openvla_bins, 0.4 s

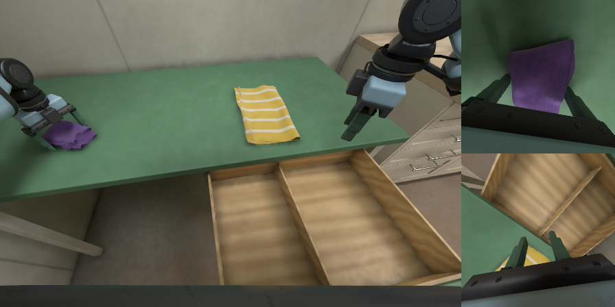R 263 -58 383, 0 63 78, -48 68 -55, 44. L -539 -59 577, 0 62 78, 40 -72 57, 106. Base. Head 0 51. Camera 1244, 0 -63 -78

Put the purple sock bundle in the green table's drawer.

128 128 128 128 128 128 102 127 128 129 128 128 128 164 128 128 128 128 128
